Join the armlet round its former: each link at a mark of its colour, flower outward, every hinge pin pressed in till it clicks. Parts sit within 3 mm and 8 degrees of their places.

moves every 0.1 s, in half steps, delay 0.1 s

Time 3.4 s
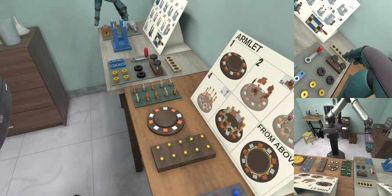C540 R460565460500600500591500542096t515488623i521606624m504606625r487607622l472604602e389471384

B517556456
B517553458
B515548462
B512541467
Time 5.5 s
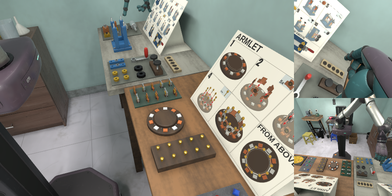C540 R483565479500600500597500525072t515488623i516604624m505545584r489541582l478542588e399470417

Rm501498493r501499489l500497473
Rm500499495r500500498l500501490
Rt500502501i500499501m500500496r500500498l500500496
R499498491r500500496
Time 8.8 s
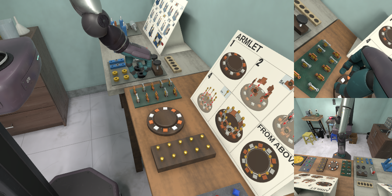C540 R486595399500600500591500540010t515529625i515565626m506543575r490540566l479539560e434461393

R499500497
R502504501500502500500
R505514504500506500500
R512536513500514500500
R521566523500522500500
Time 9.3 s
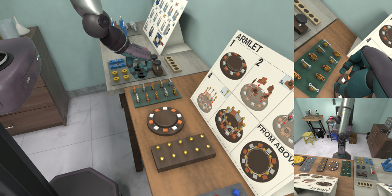C540 R486597400500600500593500537010t515529625i515565626m506543575r490540566l479539560e435463396

R524592527500526500500
R520606521500522500500
R511598511e525602572
R503572503
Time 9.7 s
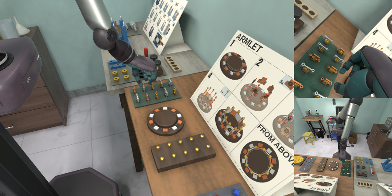C540 R490613403499600500597501526010t515529625i515565626m506543575r490540566l479539560e440478409

R500544500
hold
R499508497
hold
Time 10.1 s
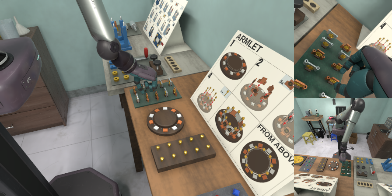C540 R490619404500600500597500525010t515529625i515565626m506543575r490540566l479539560e441485412

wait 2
R499506497
R499516497500502500500
R497522497
R496526499
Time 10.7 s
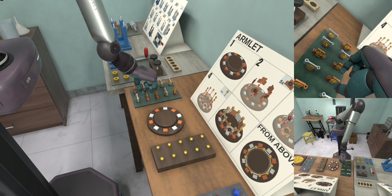C540 R490620404500600500597500525010t515529625i515565626m506543575r490540566l479539560e442487413

R496522499
R498516499
R499510497
Rt500506500i500495500
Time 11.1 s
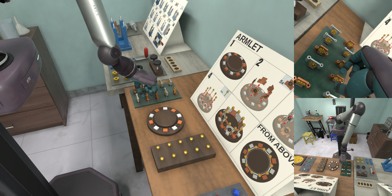C540 R490624404500600500597500525010t515529625i515565626m506543575r490540566l479539560e442490415

R499502497
Rt500506500i500494500
Rt500505500i501494500
Rt500505500i501494500
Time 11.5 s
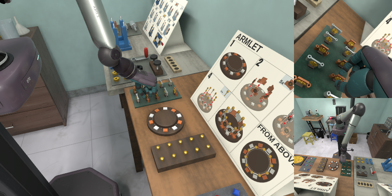C540 R490624404500600500597500525001t515536625i516559626m506543575r490540566l479539560e443490415

Rt500505500i501494500
R499496497
R499486497t501504498i501494498m500500499r500500499l500500499
R500472496t501509496i502490496m500500497r500500497l501501498
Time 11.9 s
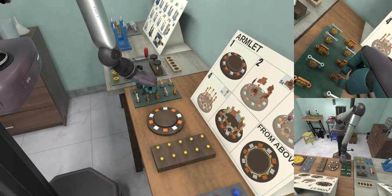C540 R490624404500600500597500525000t515538625i516555627m506543575r490540566l479539560e442490415

R502446486501502498500t501512495i502488495l501500497
R504424469m500500497r500500497l501501497
R509428428500506494500t501512496m500500497r500500497
R514448389501508492500m500500497r500500497l500500498
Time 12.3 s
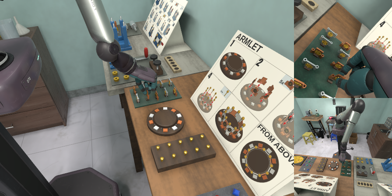C540 R490616401501600500597499524000t515539624i517554626m506544571r490540562l479540556e441480409

R519472357501512492500m500500497r500500497l500500498e560492442
R522492349503512493500
R517516371503510493500m500500497r500501497l500501498
R510538405502508494500
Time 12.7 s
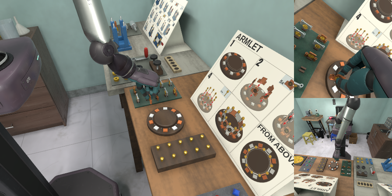C540 R494611380505600500598495518000t515540624i517554626m506544567r491540559l479540554e452481400

R505544446m500500497l500501498
R500540472t502511496r499501499l500501498
R498526488
Rm500501498r499501499
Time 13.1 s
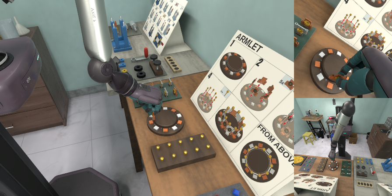C540 R495618371507600501599493515000t515540624i517554626m506544564r490541557l478541551e459489398

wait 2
Rr500502499
hold
R498502499
R498506499
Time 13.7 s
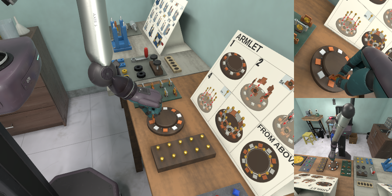C540 R495619370507600501599493515000t515540624i517554626m506545563r490543556l478542551e460490399

R500510500
R500512500
R502510501
R501510498
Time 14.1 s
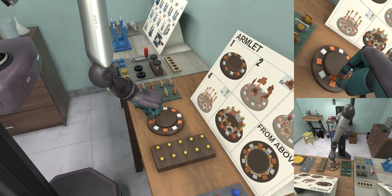C540 R495621371507600501599493515000t515540624i517554626m506545563r490543556l478542551e460492399

R501508498
R499508497
R499508497
R499508497
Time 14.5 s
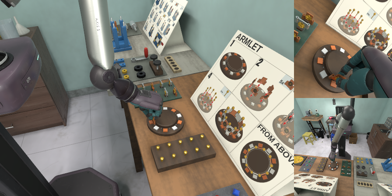C540 R495622371507600501599493515000t515540624i517554626m506545563r490543556l478542551e461494399

hold
hold
hold
Rt502509498i501491497
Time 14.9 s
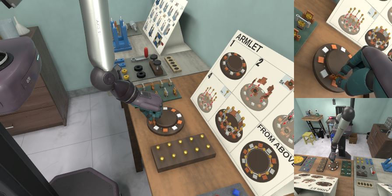C540 R495623371507600501599493515000t515539624i517554626m506545563r490543556l478542551e461494399

Rt500503499i500497499
Rt500499500i500501500
Rt500497500i500503500
hold
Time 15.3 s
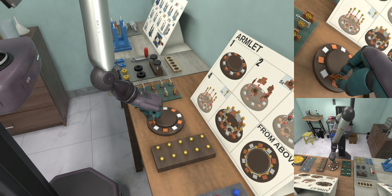C540 R495623371507600501599493515000t515537624i516555626m506545563r490543556l478542551e461494399

hold
Rt500495500i499506500m500500501r500499501l500500501
Rt500493500i499511500m500499505r500498504l500499504
Ri499509500m500499504r500499503l500499503
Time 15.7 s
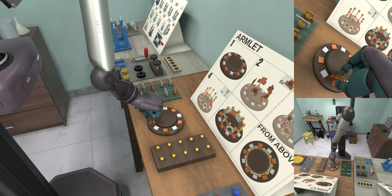C540 R495623371507600501599493515006t515532624i516562626m506544564r490542557l478541552e461494399

Ri499504500m500499507r500498506l501498505
Ri499500500m500500504r500500504l500500503
Ri500499500m500501504r500500504l500500503
R499498497m500500502r500500502
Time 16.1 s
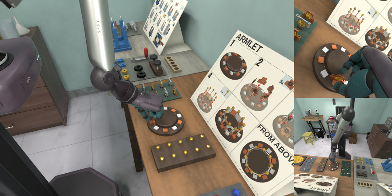C540 R495623371507600501599493515011t515529624i515566626m506544571r490541563l478540557e461494399

R499490497m500499503r500500502
R498480499m500500502l501500501
R500464504m500500502r500499501e478462500
R500452517499500502500r500499501e465446501
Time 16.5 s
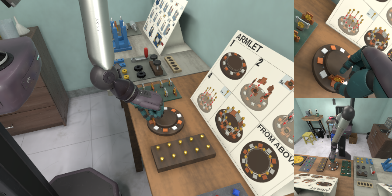C540 R495621371507600501599493515010t515529624i515565626m507543573r490541565l479540558e460492399

R505456547500496504500l500499501e454444512
R509470579500494506500e448454522
R514486616500490506500
R518498639499488508500
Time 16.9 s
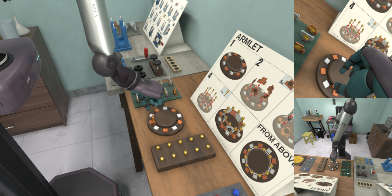C540 R497615382504600501598495518010t515529624i515565626m507543574r490540566l478539559e452484402

R517510640499488508500
R514518626497490507500
R508518592
R505512558499496502500
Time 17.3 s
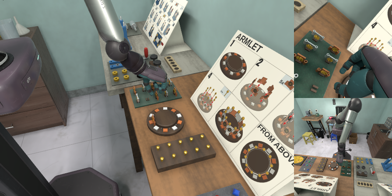C540 R500618403500600500597500524010t515529624i515565626m507543574r490540566l478539559e446484409

hold
hold
hold
hold
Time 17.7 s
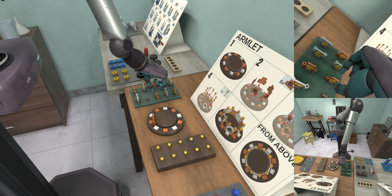C540 R500618406500600500597500524010t515529624i515565626m507543574r490540566l478539559e445485410

R498508499
R498518499502498501500
R498526499
R499528497
R499522497
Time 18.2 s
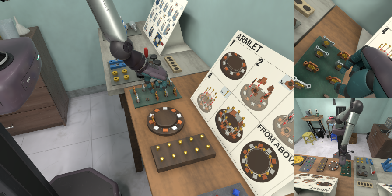C540 R500621406500600500597500525010t515529624i515565626m507543574r490540566l478539559e446488411

R499516497
R499510497
R499506497t500505500i500494500
hold
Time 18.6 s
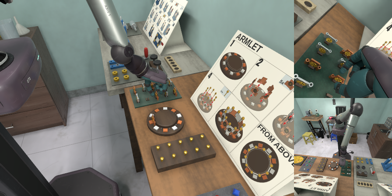C540 R500624406500600500597500525010t515529624i515565626m507543574r490540566l478539559e447490411

Rt500505500i500494500
Rt500505500i501494500
Rt500504500i501494500
Rt500505500i501493500
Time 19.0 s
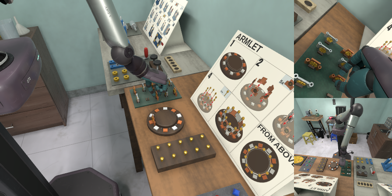C540 R500625406500600500597500525000t515536625i516557626m507543574r490540566l478539559e447491411

Rt500505500
R499488497t500503499
R498474495500498500500t501507497i501492497m500500498r500500499l501500499
R501448487501492498500t501511496i502488495m500500497r500500497l501500497
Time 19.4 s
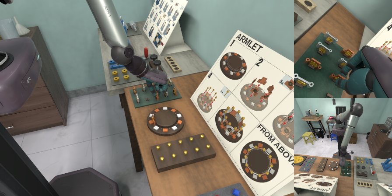C540 R500624406500600500597500525000t515538625i516554626m507543574r490540566l478539559e447489411

R502426473501482498500t501512496i502488495m500500497
R509428439501456496500m500500497r500500497l501500497e542428401
R515444405501432496500t502512496m500500497r500500497
R516468379504412495500m500500497l501501498
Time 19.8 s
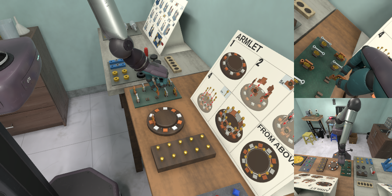C540 R501614401501600500592499539000t515538624i516553625m507543570r490540562l479539556e452479398

R516484369506404496500m500500497r500500497l500500498e596500347
R514494363506398496500e586526371
R512500356507394499500i502488496m500500497r500501497l500500498e579548389
R510510357506396500500
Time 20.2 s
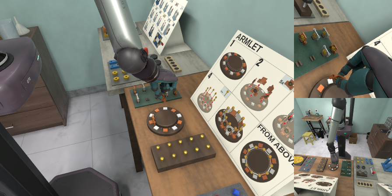C540 R505611381504600503560495580000t515539624i516553625m507543567r490540559l479539554e466480376

R505530379506416502500
R500544414503442503500m500501498r500501499l500501499
R498548452501468503500
R498538478
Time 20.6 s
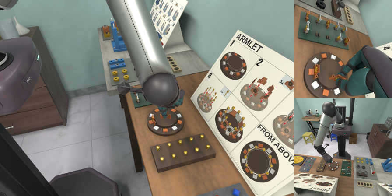C540 R506615363501600507520493598000t515538624i516553626m507544564r490541557l479540552e475491365

R499524491500494500500m500501499r499501499l500501499
R499510497
hold
hold
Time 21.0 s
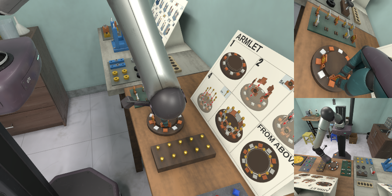C540 R506619362501600507516493598000t515538624i516553626m507545562r490542556l478541551e476494365

hold
hold
hold
R497498501
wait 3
R499504502497500501500
R499508504497502503500
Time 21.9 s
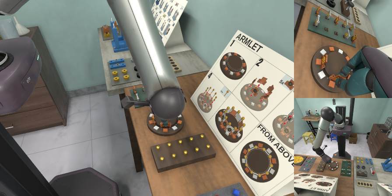C540 R506619362501600507516493599000t515538624i516553626m507545562r490542556l478541551e476494365

R499510504
R499510504
R499510504
R497510501
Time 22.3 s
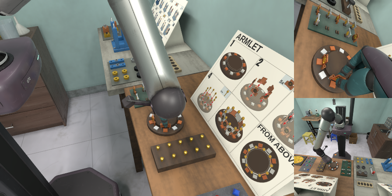C540 R506621363499600506517495598000t515538624i516553626m507545562r490542556l478541551e477496366

R497510501
R498508499
R500506500
R500506500
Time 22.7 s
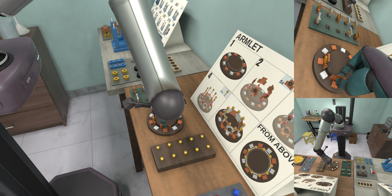C540 R506623363499600506517495598000t515538624i516553626m507545562r490542556l478541551e477497366

hold
hold
R498502499
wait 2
R498498499
R498492499
R498482499
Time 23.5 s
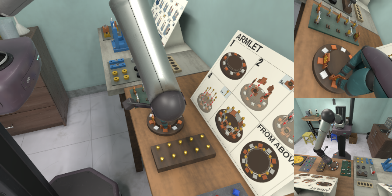C540 R506623363499600506517494598000t515538624i516553626m507545562r490542556l478541551e477497366

R498472499
R498472499
R498478499
R498486499
